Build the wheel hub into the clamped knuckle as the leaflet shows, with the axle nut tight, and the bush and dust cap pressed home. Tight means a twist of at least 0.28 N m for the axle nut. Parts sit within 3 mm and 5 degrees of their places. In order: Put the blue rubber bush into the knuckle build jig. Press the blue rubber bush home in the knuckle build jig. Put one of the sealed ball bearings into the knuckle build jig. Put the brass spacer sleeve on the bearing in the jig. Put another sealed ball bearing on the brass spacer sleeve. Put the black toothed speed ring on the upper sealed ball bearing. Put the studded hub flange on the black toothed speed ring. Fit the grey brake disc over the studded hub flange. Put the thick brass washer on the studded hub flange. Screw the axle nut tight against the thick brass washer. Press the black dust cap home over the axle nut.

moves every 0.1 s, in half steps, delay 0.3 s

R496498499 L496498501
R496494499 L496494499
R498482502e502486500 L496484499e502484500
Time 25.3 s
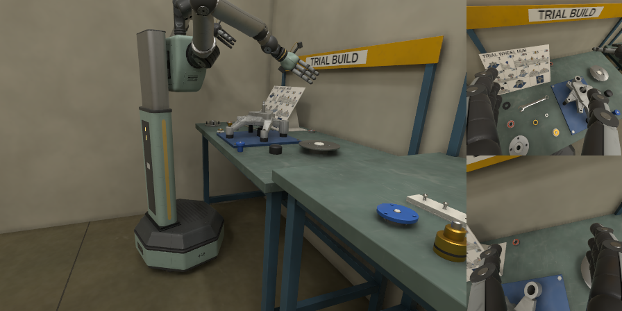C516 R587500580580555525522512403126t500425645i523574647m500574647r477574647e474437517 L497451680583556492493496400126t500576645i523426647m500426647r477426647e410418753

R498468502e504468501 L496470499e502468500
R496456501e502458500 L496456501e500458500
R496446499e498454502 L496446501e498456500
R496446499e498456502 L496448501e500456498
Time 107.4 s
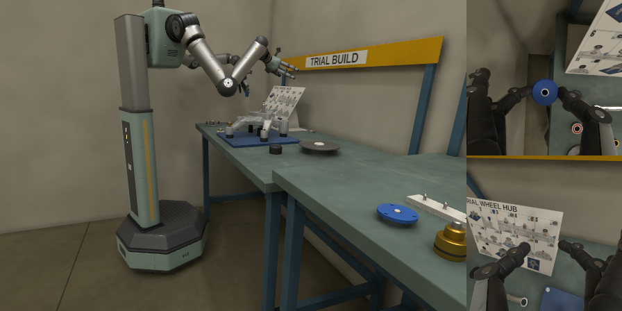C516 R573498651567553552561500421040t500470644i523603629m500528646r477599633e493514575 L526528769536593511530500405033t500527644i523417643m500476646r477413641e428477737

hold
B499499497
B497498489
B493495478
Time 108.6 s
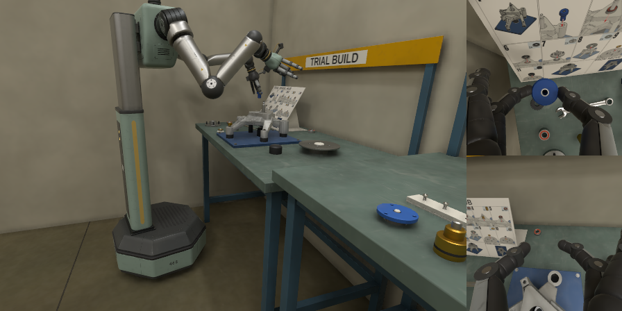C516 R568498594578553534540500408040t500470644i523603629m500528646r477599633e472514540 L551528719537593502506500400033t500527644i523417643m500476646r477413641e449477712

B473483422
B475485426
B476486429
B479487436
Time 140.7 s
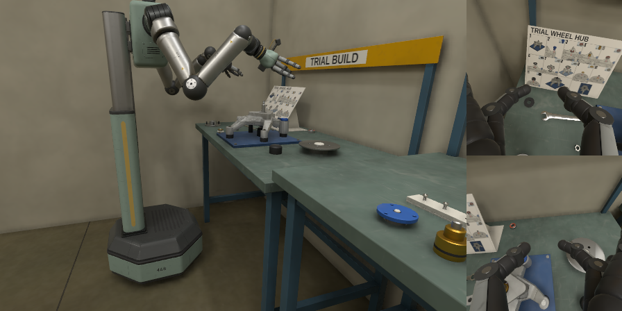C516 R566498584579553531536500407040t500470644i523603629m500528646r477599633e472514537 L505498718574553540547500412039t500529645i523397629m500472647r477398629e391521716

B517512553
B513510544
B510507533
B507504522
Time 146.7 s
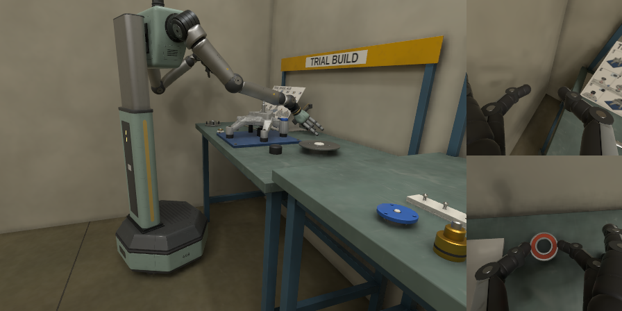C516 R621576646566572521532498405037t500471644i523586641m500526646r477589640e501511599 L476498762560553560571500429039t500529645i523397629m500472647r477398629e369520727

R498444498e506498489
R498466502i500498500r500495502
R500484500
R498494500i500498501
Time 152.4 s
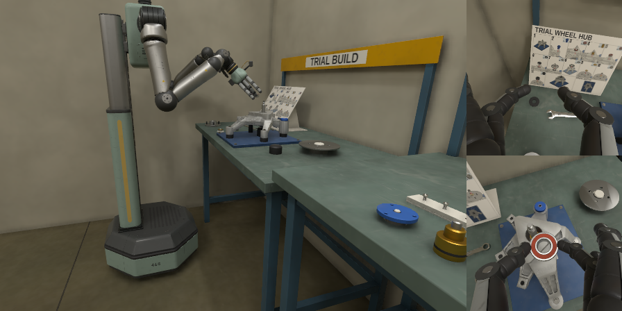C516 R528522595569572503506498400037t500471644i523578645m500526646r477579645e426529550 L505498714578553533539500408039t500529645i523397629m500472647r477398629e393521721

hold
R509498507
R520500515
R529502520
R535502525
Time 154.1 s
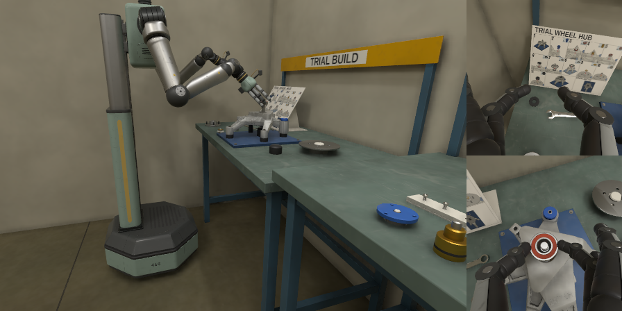C516 R541534603569572503506498400037t500472644i523578645m500527646r477579645e442522540 L505498714578553533539500408039t500529645i523397629m500472647r477398629e393521721

R498510500
hold
hold
Lm500499500
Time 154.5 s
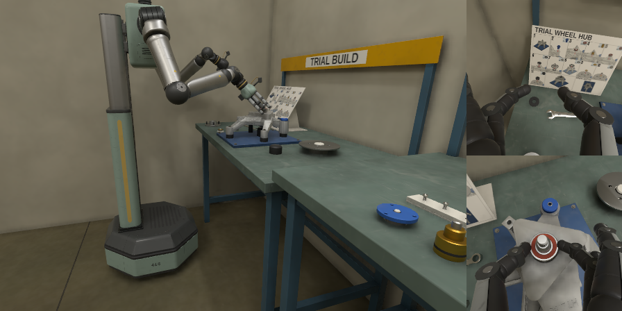C516 R541542603569572503506499400037t500471644i523578645m500526646r477579645e443519535 L505498714578553533539500408039t500529645i523397629m500472647r477398629e393521721

Lt500507503m500493502
Lt500522505m500478504
Lt500537503m500465502
Lt500536499m500462498
Lt500529495
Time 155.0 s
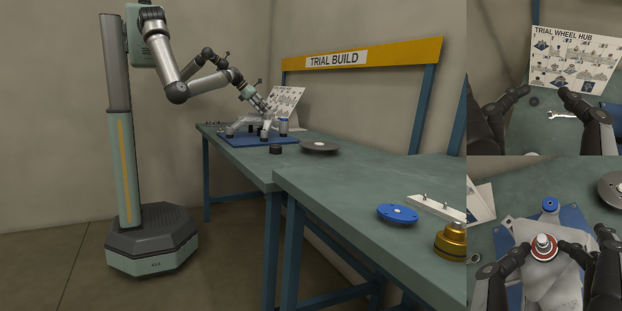C516 R541542603569572503506499400037t500471644i523578645m500526646r477579645e442520535 L505498714578553533539500408046t500532646i523397629m500468648r477398629e393521721

Lt500518495
Lm500495498
Lm500498499
Rt500511497m500483495 Lt500501500
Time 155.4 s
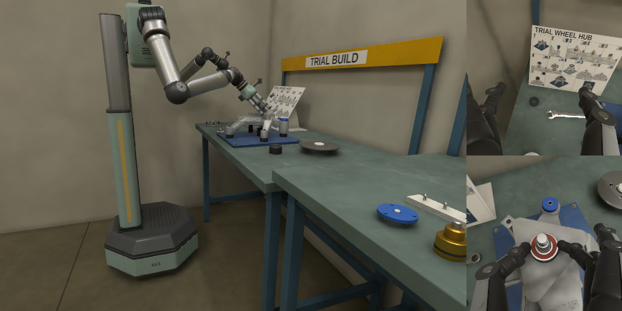C516 R541542603569572503506499400037t500471644i523578645m500526646r477579645e442520535 L505498714578553533539500408123t500570647i523397629m500429648r477398629e393521721

Rt500504499m500494499
Rt500499500m500501500
hold
Rt500499500
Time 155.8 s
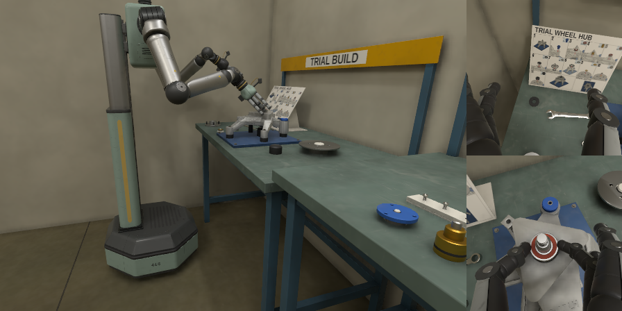C516 R541542603569572503506499400037t500471644i523578645m500527646r477579645e442520535 L505498714578553533539500408126t500576645i523397629m500426647r477398629e393521721

Rt500499500m500500499
R498496500t500496500i500510495m500504500r500510495
R498484500t500493500i500514492m500507500r500516491
R498464500i500514492r500516490
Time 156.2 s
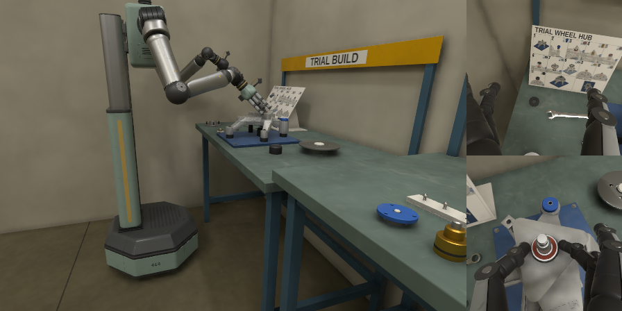C516 R541542603569572503506499400040t500470645i523578645m500528646r477579645e442520535 L505498714578553533539500408126t500576645i523397629m500426647r477398629e393521721

R496438501499502496500i500512492r500513491
R496420499499506490500i500510492m500502500r500510493
R501408492500508488500i500506495r500507495
R507408481502510486500i500504497r500504497e527490506
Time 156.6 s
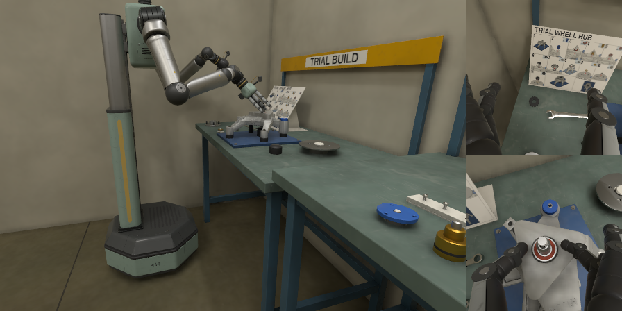C516 R541536603569572503506499400051t500465645i523592638m500534646r477594636e442521539 L505498714578553533539500408126t500576645i523397629m500426647r477398629e393521721

R515414462502510486500i500506495e518494503
R522426443500510486500i500504496e505496497
R528438429500508488500i500503497e494502497
R531448424502508488500
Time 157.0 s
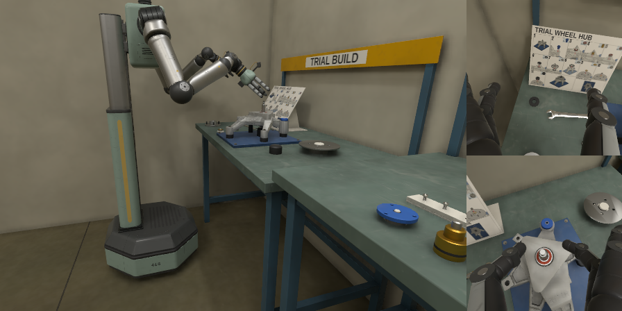C516 R542517600576565499499499400054t500463645i523599633m500535646r477602630e447519538 L505498714578553533539500408126t500576645i523397629m500426647r477398629e393521721

R529456425501508490500
R528458429499508490500
R522468447499506490500
R513478463
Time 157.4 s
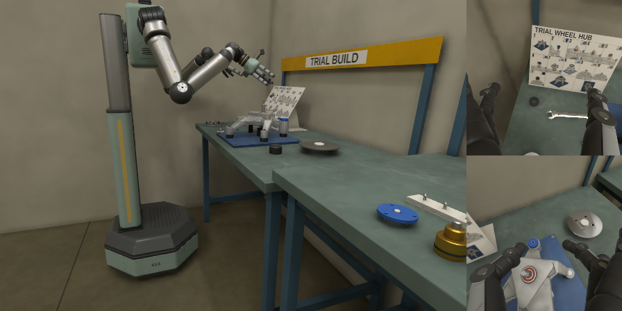C516 R548504585581558494493500400054t500463645i523602629m500535646r477602630e444521539 L505498714578553533539500408126t500576645i523397629m500426647r477398629e393521720

R505488480501502496500
R499496494500502498500
R498498500
hold
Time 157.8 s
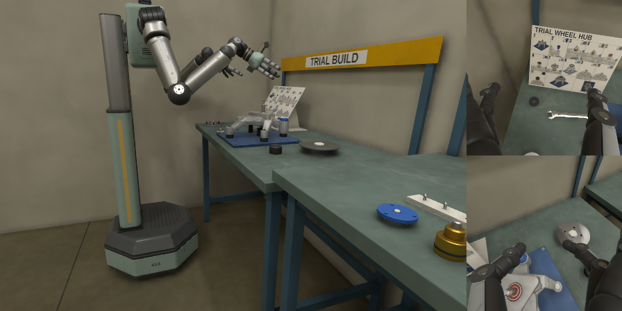C516 R553499574584554492490500400054t500463645i523602629m500535646r477602630e443522540 L505498714578553533539500408126t500576645i523397629m500426647r477398629e393521720

B500499499
B498496491
B494490477
B490482461
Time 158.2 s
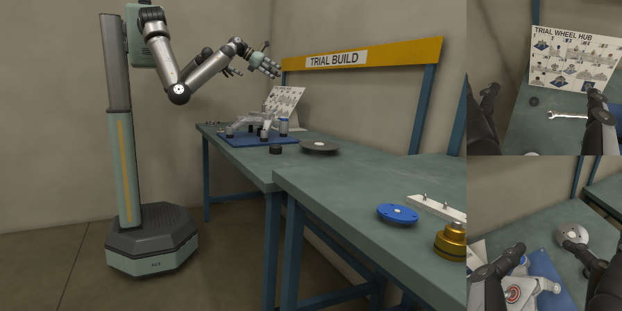C516 R553498574584553491489500401054t500463645i523602629m500535646r477602630e444521538 L505498714578553533539500408126t500576645i523397629m500426647r477398629e393521720

B487476447
B485472437
B483470432
B483470432
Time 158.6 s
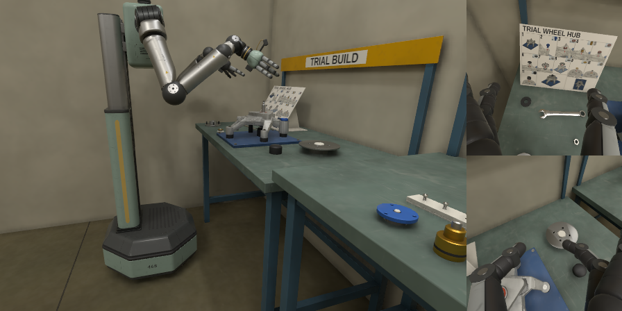C516 R547498554583553483481500402054t500463645i523602629m500535646r477602630e433521524 L512499697581553526531499405126t500576645i523397629m500426647r477398629e402521710

B484473438
B486476446
B490481458
B494489475
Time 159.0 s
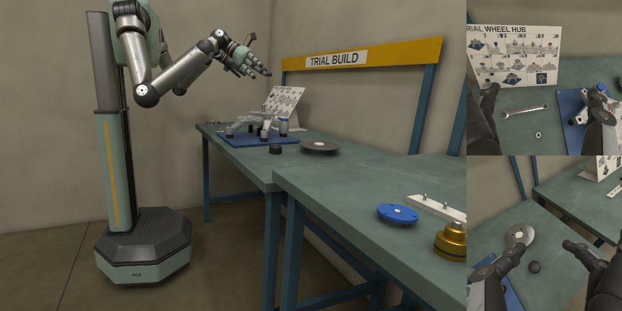C516 R528499506578553468462500408054t500463645i523602629m500535646r477602630e410521501 L521498653584553510511500401126t500576645i523397629m500426647r477398629e416521689

hold
hold
hold
hold
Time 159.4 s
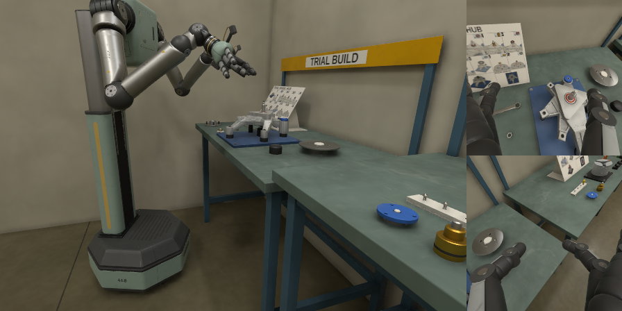C516 R513499482575553460452501412054t500463645i523602629m500535646r477602630e399521492 L522498629585553501501500400126t500576645i523397629m500426647r477398629e421521679

hold
hold
hold
hold
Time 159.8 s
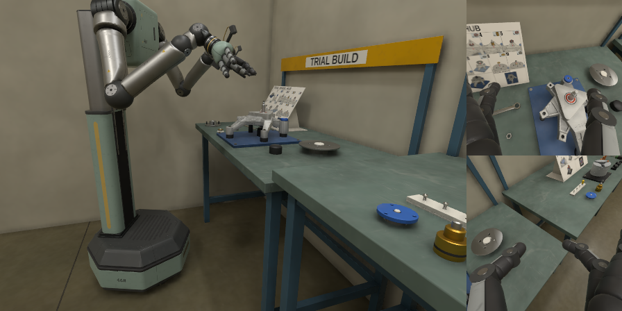C516 R514498484574553460452500412054t500463645i523602629m500535646r477602630e399521492 L523499631585553501501500400126t500576645i523397629m500426647r477398629e421521680

L497508518500498502500m500501500
L497516536499496504500t500496499m500504500
L498528558497492508500t500492500m500508500
L497538576496488512500t500490499m500510500
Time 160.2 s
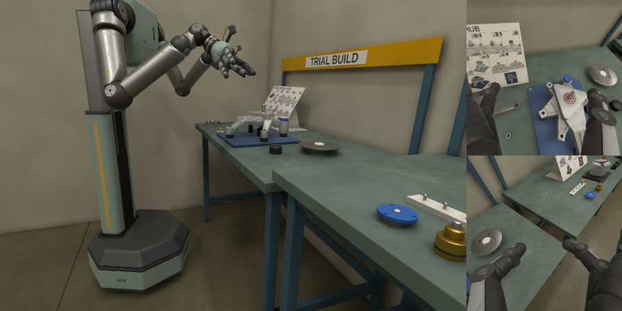C516 R513499484574553460452500412054t500463645i523602629m500535646r477602630e399521492 L522498631585553501501500400126t500576645i523397629m500426647r477398629e420521679

L498546587496488514500t500490500m500510500
L499548591496488512500t500491500m500510500
L499548595496486512500t500492500m500511500
L497546594498486514500t500494500m500511500
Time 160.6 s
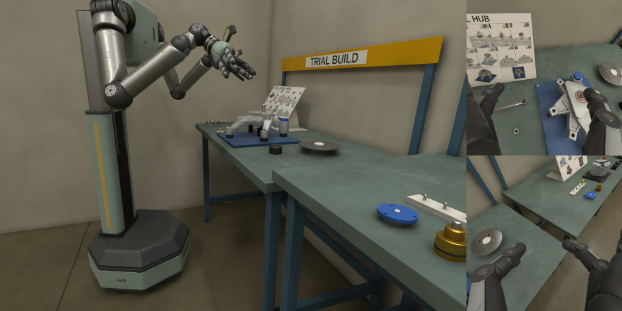C516 R513498484574553460452500412054t500463645i523602629m500535646r477602630e399521492 L522506645580559505507498400113t500567645i523397629m500436647r477398629e411528667

L497548594498486514500t500494499m500511500
L499546593496486514500t500494499m500511496
L499546595496486514500t500493499m500511492
L497546592498486514500t500492500m500505496
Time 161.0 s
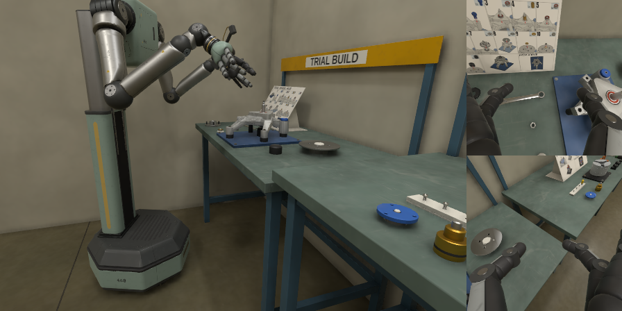C516 R513498484574553460452500412054t500463645i523602629m500535646r477602630e399521492 L523517665573567510516497401091t500558646i523397629m500449647r477398629e408530655

L497548594498486514500t500491498m500504494
L499546595496486512500t500490495
L499548593496488512500t500490492m500502497
L497548592499490510500t500495497m500503498e520490541
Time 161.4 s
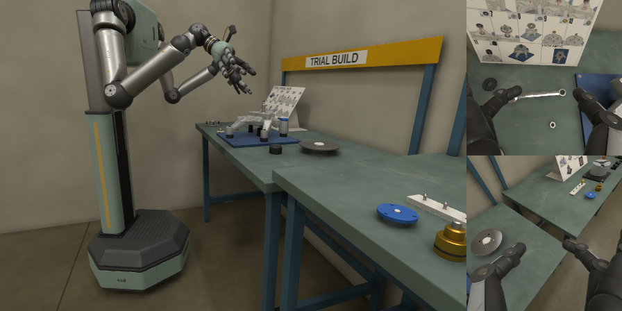C516 R513499483574553460452500412054t500463645i523602629m500535646r477602630e399521492 L523528685565575515526497404073t500551645i523397629m500460641r477398629e412529653

L497550591499490510500t500496504i500503503m500509498r500503503
L497552591499490510500t500499498i500501500m500500499r500499500
L498556587496488512500t500497498m500502500r500500501
L498558583496486512500t500494497i500502502m500506499r500502502
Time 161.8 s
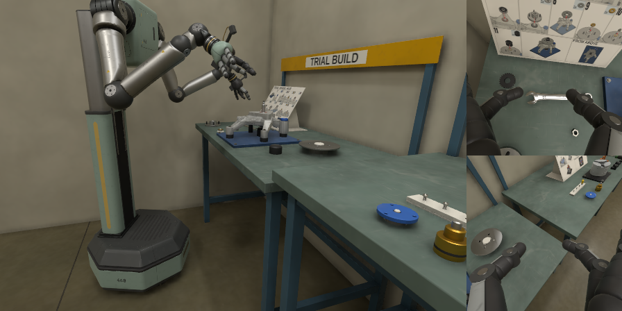C516 R513499484574553460452500412054t500463645i523602629m500535646r477602630e399521492 L523539705557580519535497406059t500541640i523397629m500464637r477398629e417527660

L499566577496484516500t500500496i500496496m500497501r500500499
L499574563496484518500i500496496
L501580538496484518500
L500580516498484516500i500497498r500496496
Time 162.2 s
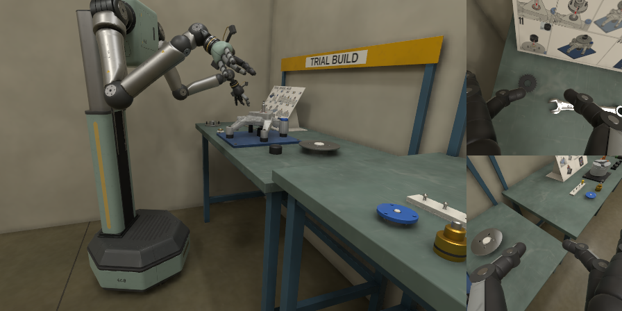C516 R513498484575553460452500412054t500463645i523602629m500535646r477602630e399521492 L523552724547586521543498410049t500536639i523401633m500469636r477399630e421524671

L497564504499488510500i500498498r500496496
L496542499499494506500i500496496
L499520496i500498498
hold
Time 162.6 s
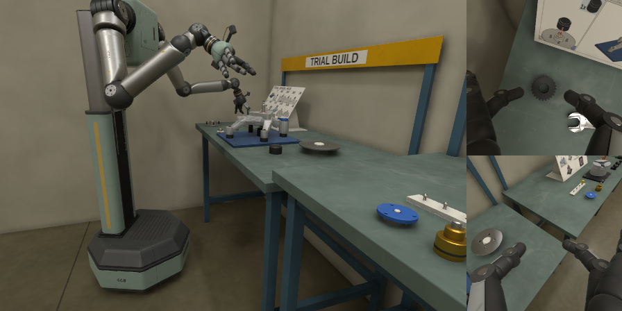C516 R513498484574553460452500412054t500463645i523602629m500535646r477602630e399521492 L523569731533591523554502416056t500538636i523400632m500464637r477401632e423520679

Lr500496496
L498498500
hold
L498498500500498500500r500496496
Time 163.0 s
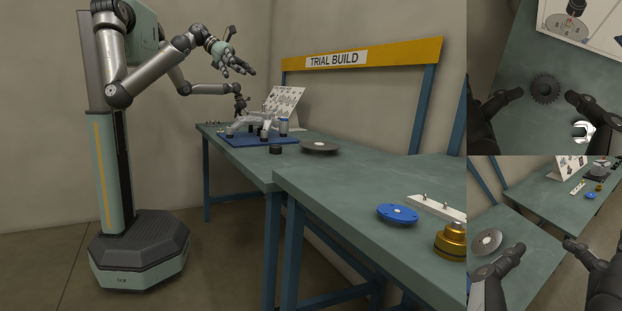C516 R513498484574553460452500412054t500463645i523602629m500535646r477602630e399521492 L523573731531592523555503416057t500538636i523398629m500464637r477401633e423520679

L498504500
L498518502500500500500e501496510
L498526502r500496496
L498526502
L498522500
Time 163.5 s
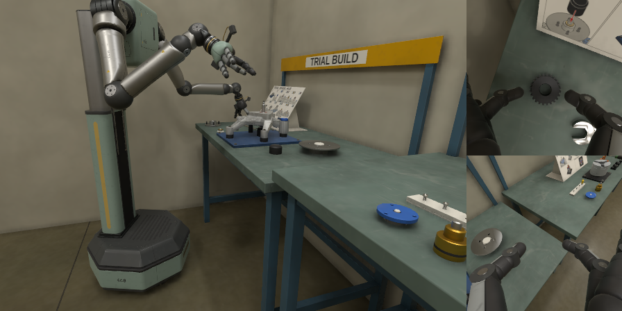C516 R513498484574553460452500412054t500463645i523602629m500535646r477602630e399521492 L523576731531592524555503417057t500538636i523398629m500464637r477402633e423520680

L498516498r500496496
L498510498
Lr500498498
Lt500501501r500497497
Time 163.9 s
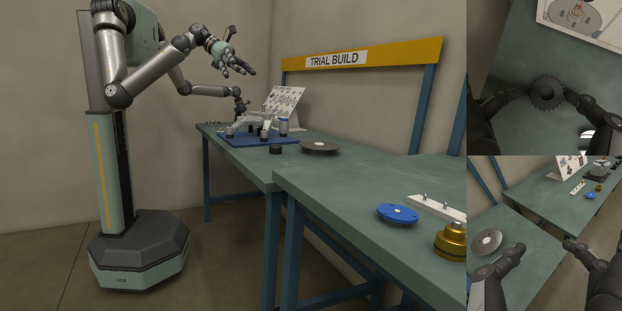C516 R513498484574553460452500412054t500463645i523602629m500535646r477602630e399521492 L523580732531592524555502417057t500538635i523398629m500464637r477402633e423519681

hold
Lt500502501r500496496
Lt500501500m500503495r500495496
L496506499m500506493
Lm500509494
Lt500499500m500501500r500498498
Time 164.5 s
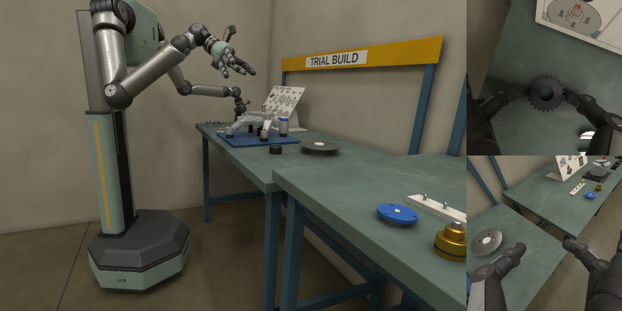C516 R513498484574553460452500412054t500463645i523602629m500535646r477602630e399521492 L524580732532592523555502417056t500538635i523398629m500464636r477401633e424519681

Lt500495499i500502502m500502501
Lt500488494i500506505m500510495r500503502
Lt500486493i500506505m500516492r500505504
Lt500491495i500506505m500512494r500506505
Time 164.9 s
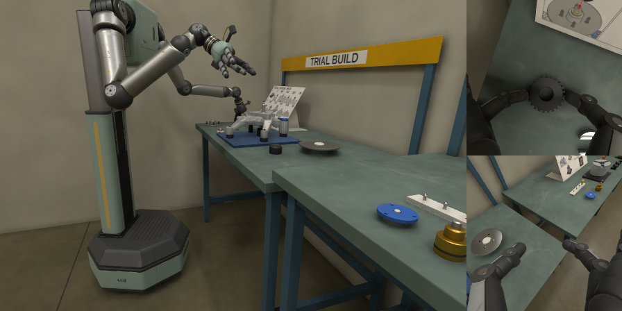C516 R513498484574553460452500412054t500463645i523602629m500535646r477602630e399521492 L524581732532592523555502417050t500537633i523398629m500470632r477399631e424519680

L498500498t500492496i500506505r500505504
Li500507505m500513495r500505504
Lt500491496i500505503m500514494
L498500498t500490496m500515493r500505504
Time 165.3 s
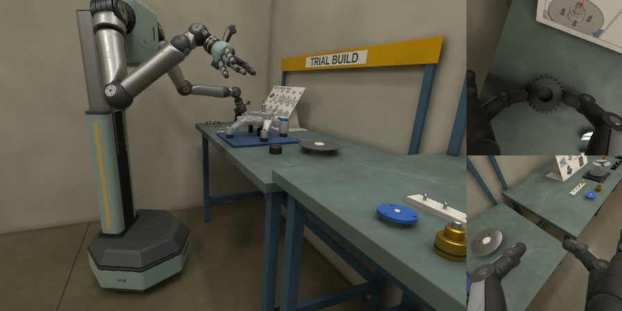C516 R513498484575553460452500412054t500463645i523602629m500535646r477602630e399521492 L523581732531592524555503417046t500534630i523405635m500470631r477402633e423519681

Li500504502m500516493
Lt500489496i500506504m500517493r500506504
Li500507504m500518492
L498496498
L498488498t500487495i500504502m500519491r500506504
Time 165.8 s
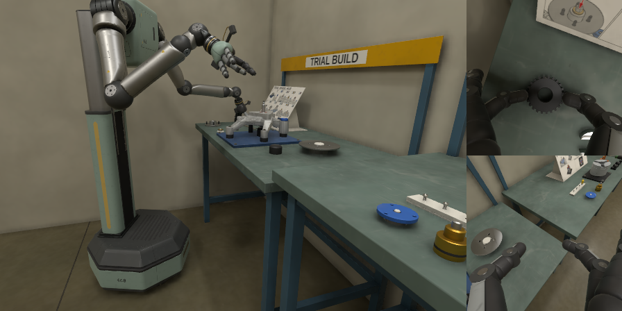C516 R513498484574553460452500412054t500463645i523602629m500535646r477602630e399521492 L523581732530592524555504417046t500534630i523412640m500470631r477403634e423519681

L498480498i500504502m500520490r500505503
L500470498498502498500
L499462490498506498500i500504502r500499499
L500454472498512498500
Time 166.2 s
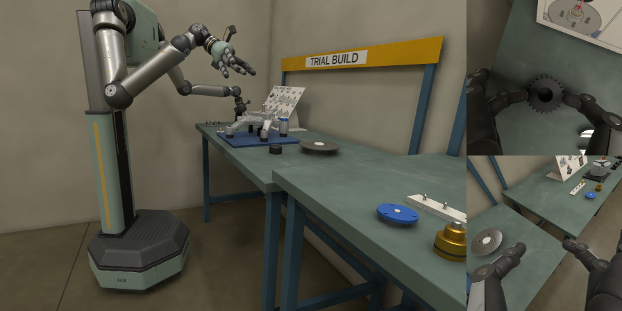C516 R513498484574553460452500412054t500463645i523602629m500535646r477602630e399521492 L523579732531592524555503417046t500534630i523418643m500470631r477412641e423520681

L501452448500514500500
L505454424500514500500
L505456408500512500500
L506458402500510500500
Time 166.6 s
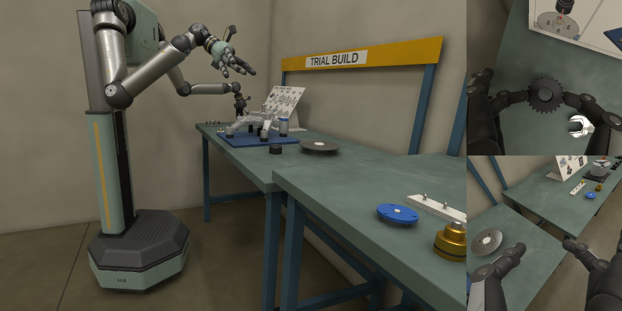C516 R513498484574553460452500412054t500463645i523602629m500535646r477602630e399521492 L524570725533592521549502413046t500534630i523422645m500471631r477416643e422521677

L506458402500508500500
L505460404498506500500
L505462404498508500500
L507462404500510500500
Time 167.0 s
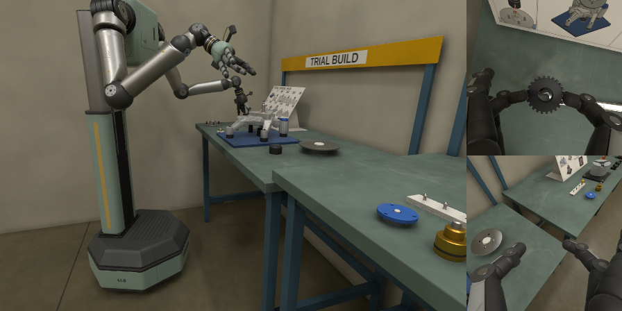C516 R513498484574553460452500412054t500463645i523602629m500535646r477602630e399521492 L525561705535592519542503409046t500534630i523422645m500471631r477416643e420525669

L508462402500512500500
L506460400498512500500
L506462402498512500500
L506462402500512500500
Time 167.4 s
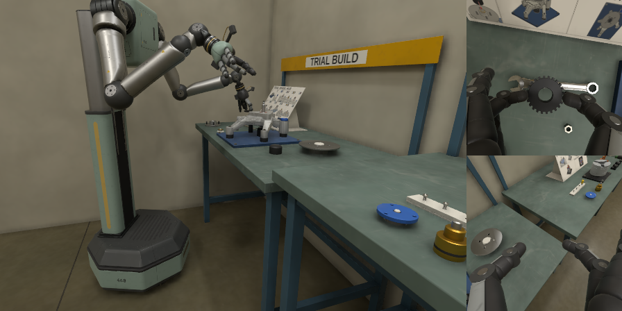C516 R513498484574553460452500412054t500463645i523602629m500535646r477602630e399521492 L527553683536592516535502407046t500534630i523422645m500471631r477416643e420526664

L505462404500512502500
L507462404498512502500e529490470
L508460402498512500500e529490466
L506462402500512500500e529488468
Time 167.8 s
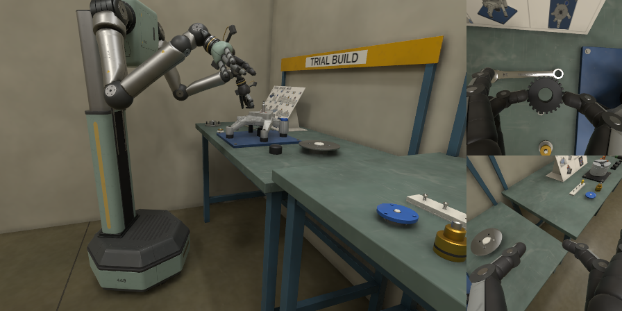C516 R513498484574553460452500412054t500463645i523602629m500535646r477602630e399521492 L528545662537592513527502404046t500534630i523422645m500471631r477416643e423525660

L506462402500512500500
L506462402498512500500
L505462404498512500500
L505460404498512500500
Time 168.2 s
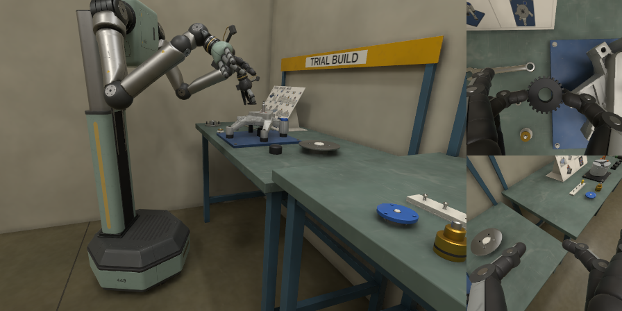C516 R513498483574553460452500412054t500463645i523602629m500535646r477602630e399521492 L529537640538592509519502402046t500534630i523422645m500471631r477416643e428523653

L504464412498510500500
L504470426500510500500
L502476444500508500500
L501482462
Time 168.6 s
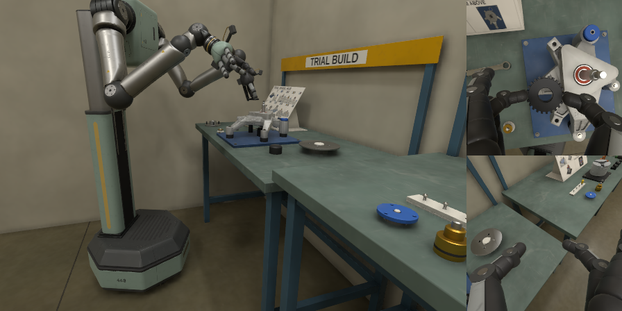C516 R513499483574553460452500412054t500463645i523602629m500535646r477602630e399521492 L531530619539592505511501401046t500534630i523422645m500471631r477416643e435519646

L499490478498502500500
hold
hold
hold
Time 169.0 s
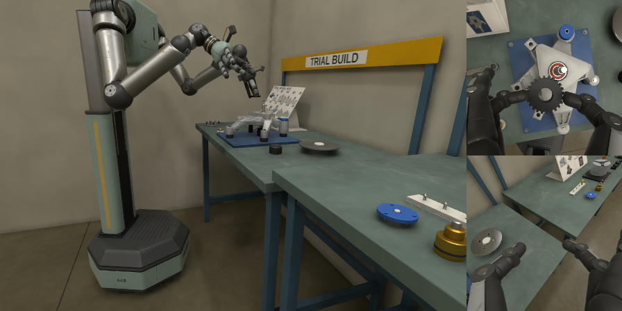C516 R513499483574553460452500412054t500463645i523602629m500535646r477602630e399521492 L531526610539592504507502400046t500534630i523422645m500471631r477416643e438516642

hold
L511498495
L526500489
L537502483t500487496m500520489
L541504482
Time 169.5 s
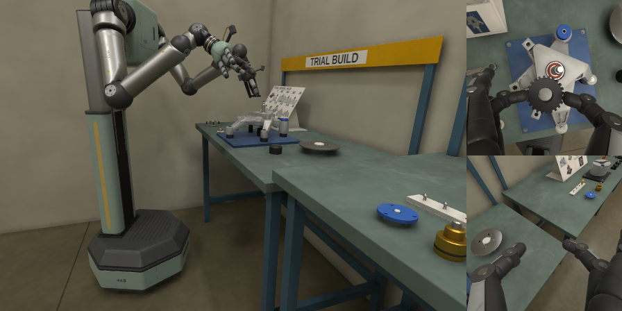C516 R513499483574553460452500412054t500463645i523602629m500535646r477602630e399521492 L532526609539592504507501400046t500534630i523422645m500471631r477416643e439516642

L532510484
L518518490
L505522497
L500524502
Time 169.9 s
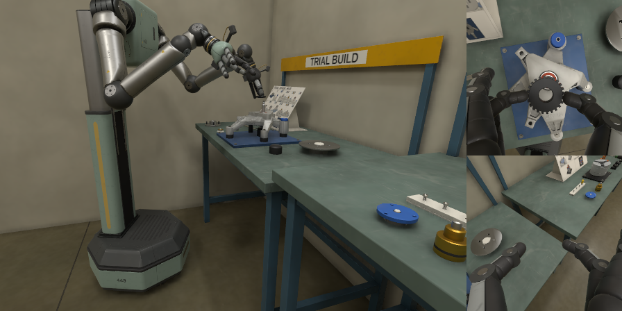C516 R513499483574553460452500412054t500463645i523602629m500535646r477602630e399521492 L540528605538592504507502400046t500535631i523422645m500472630r477416643e445511640

L497532504
L497540504
L498544502
L498544502
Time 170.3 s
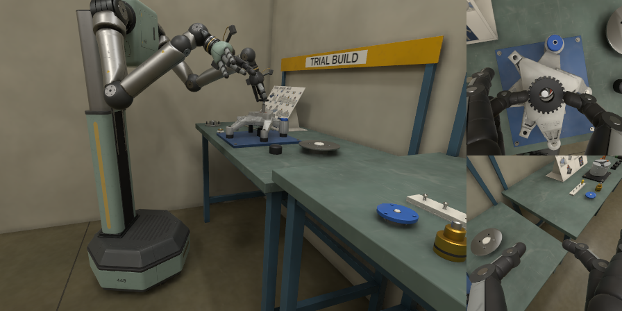C516 R513498483575553460452500412054t500463645i523602629m500535646r477602630e399521492 L542533604539592504507501400046t500536631i523422645m500472629r477416643e444512641

L496538499m500517493
L496526499
L496514499500502500500
hold
